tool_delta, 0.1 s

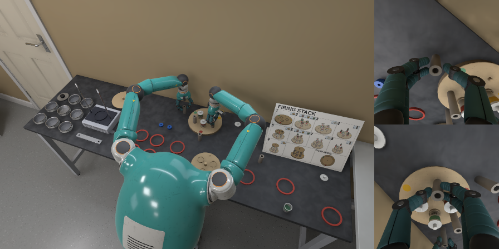R 109 1130 923, -1 100 -2, -67 -3 -74, 14, tips 0 -16 146, 12 15 146, -12 15 146. L -70 1147 1062, 0 100 0, 99 0 14, 26, tips 0 21 145, 12 -22 146, -12 -21 146. Base. Camera 1200, -4 78 62, 100 5 0

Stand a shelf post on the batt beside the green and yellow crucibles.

R500499503500500500486t500505499i500496499m500496498 L500500500500500500501t500501501i500500501m500500501
